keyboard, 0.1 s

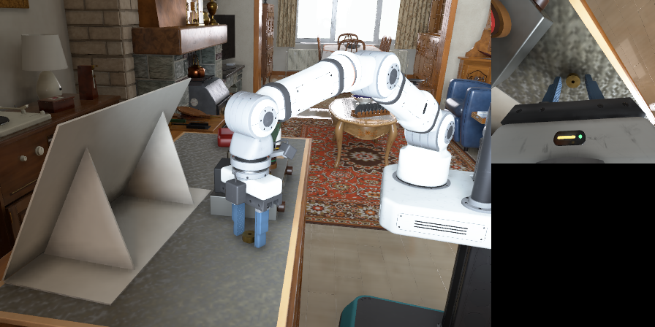R 9 376 650, -1 100 1, 68 1 -73, 46. Camera 1333, 0 34 94, 100 0 0

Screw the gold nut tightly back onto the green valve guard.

> f1
